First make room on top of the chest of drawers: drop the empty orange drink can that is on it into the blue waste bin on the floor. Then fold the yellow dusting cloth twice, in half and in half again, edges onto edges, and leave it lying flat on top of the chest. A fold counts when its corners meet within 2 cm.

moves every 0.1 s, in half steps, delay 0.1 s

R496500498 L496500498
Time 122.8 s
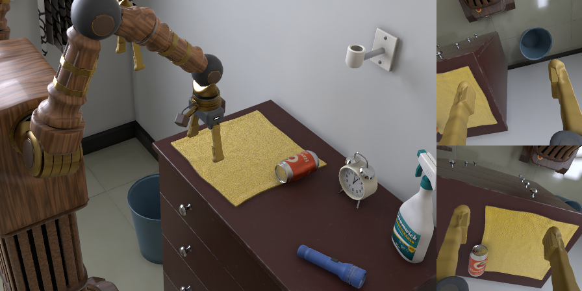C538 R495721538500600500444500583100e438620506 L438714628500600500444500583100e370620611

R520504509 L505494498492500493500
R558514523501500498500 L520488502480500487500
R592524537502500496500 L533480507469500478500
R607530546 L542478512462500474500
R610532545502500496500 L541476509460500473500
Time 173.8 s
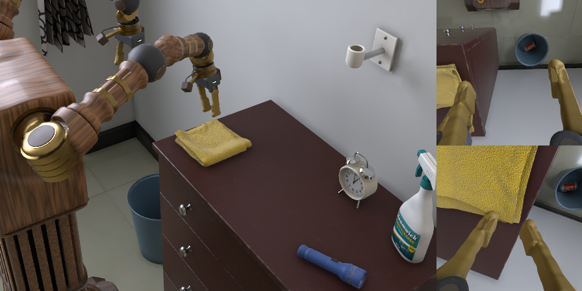C538 R500757624520597490444520580032e454679562 L439724631500600499427501568100e367644653

R496542491501500494492
R495520488
R497506485501498498490
R496498482
R498496483501500498492
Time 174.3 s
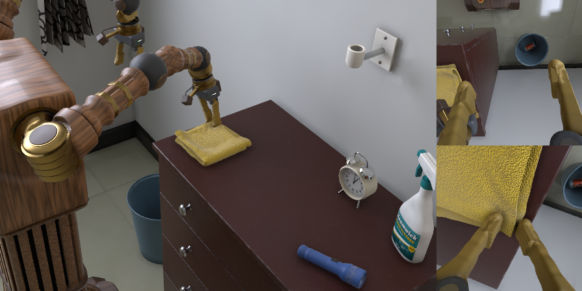C538 R501764623524597490445522580015e455682562 L439724631500600499427501568100e367644653

R498496483
R498496483500500500495
R498496483
R498496483
hold
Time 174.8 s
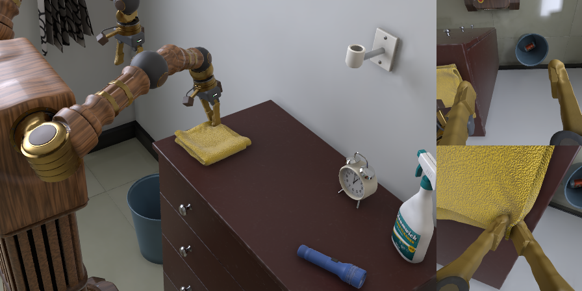C538 R502764622524597490445522580003e456681561 L439724631500600499427501568100e367644653

R496492486
R497472485498500504500
R501446478495500509500
R510424465493500512500
R515418456491498511500
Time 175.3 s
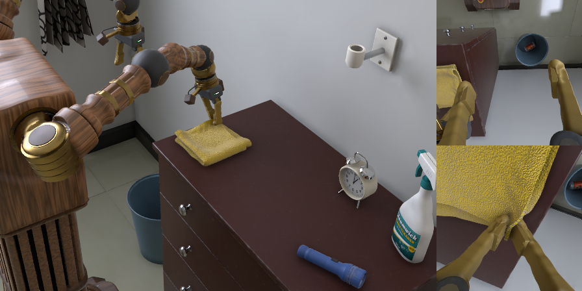C538 R503758621521597489444521580003e457678560 L439724631500600499427501568100e367644653

R510442457
hold
R488496480496500503500
hold
hold
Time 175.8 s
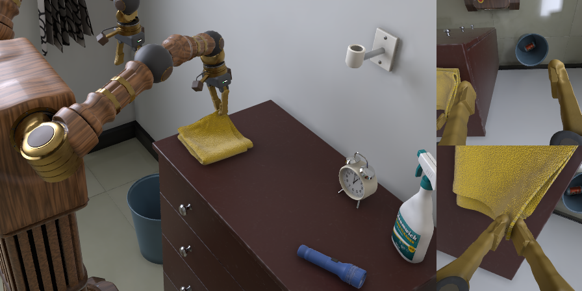C538 R506749616517598486443521579003e458675557 L439724631500600499427501568100e367644653

hold
hold
hold
hold
hold
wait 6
